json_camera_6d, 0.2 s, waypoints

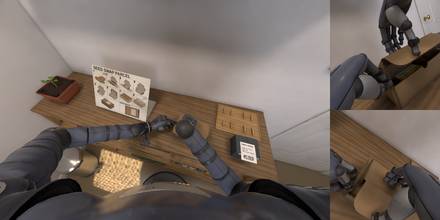R 105 99 666, -1 56 83, 43 -74 51, 71, tips 15 3 124, 21 89 125, 4 89 125, -12 90 122, -27 90 109. L 36 105 722, 65 34 67, -61 77 20, 0, tips 12 -49 122, 21 -48 125, 4 -54 127, -13 -47 121, -28 -49 109. Base. Head 0 56. Camera 1549, 0 -56 -83
{"right": {"position": [0.105, 0.099, 0.666], "rotation": [-0.902, -0.363, 0.235, 0.432, -0.743, 0.511], "gripper": 0.071, "thumb": [0.015, 0.003, 0.124], "index": [0.021, 0.089, 0.125], "middle": [0.004, 0.089, 0.125], "ring": [-0.012, 0.090, 0.122], "little": [-0.027, 0.090, 0.109]}, "left": {"position": [0.036, 0.105, 0.722], "rotation": [0.446, 0.543, -0.711, -0.611, 0.766, 0.202], "gripper": 0.000, "thumb": [0.012, -0.049, 0.122], "index": [0.021, -0.048, 0.125], "middle": [0.004, -0.054, 0.127], "ring": [-0.013, -0.047, 0.121], "little": [-0.028, -0.049, 0.109]}, "base": [0.000, 0.000, 0.000], "head": [0.001, 0.976]}

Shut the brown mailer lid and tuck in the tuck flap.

{"right": {"position": [0.108, 0.098, 0.674], "rotation": [-0.902, -0.360, 0.238, 0.431, -0.773, 0.465], "gripper": 0.070, "thumb": [0.015, 0.005, 0.124], "index": [0.021, 0.089, 0.125], "middle": [0.004, 0.089, 0.125], "ring": [-0.012, 0.090, 0.122], "little": [-0.028, 0.092, 0.108]}, "left": {"position": [0.036, 0.111, 0.734], "rotation": [0.453, 0.543, -0.707, -0.624, 0.760, 0.183], "gripper": 0.000, "thumb": [0.016, -0.049, 0.122], "index": [0.020, -0.043, 0.123], "middle": [0.004, -0.049, 0.124], "ring": [-0.013, -0.047, 0.121], "little": [-0.028, -0.049, 0.109]}, "base": [0.000, 0.000, 0.000], "head": [0.002, 0.976]}
